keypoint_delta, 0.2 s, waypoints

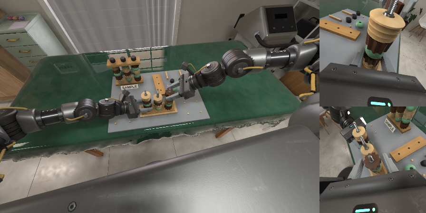R 47 449 366, -76 64 9, 11 0 99, 56. L -62 534 349, 83 41 37, 40 0 -92, 45. Camera 603, 0 84 54, 100 0 0

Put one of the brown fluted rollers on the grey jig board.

R500500500501501505500501496 L501502501494503508502503490
